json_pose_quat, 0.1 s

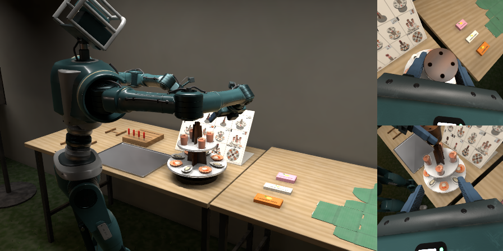R 521 -199 1109, 0 76 -65, 100 0 0, 75. L 530 4 1078, 67 -23 -70, -32 -95 0, 58. Base. Camera -198 -1381 1543, 41 85 -32, 90 -44 0
{"right": {"position": [0.521, -0.199, 1.109], "rotation": [0.299, -0.643, -0.640, -0.297], "gripper": 0.075}, "left": {"position": [0.530, 0.004, 1.078], "rotation": [0.065, 0.910, -0.151, 0.380], "gripper": 0.058}, "base": [0.000, 0.000, 0.000]}

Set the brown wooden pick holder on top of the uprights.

{"left": {"position": [0.530, 0.005, 1.074], "gripper": 0.050}, "base": [0.000, 0.000, -0.001]}
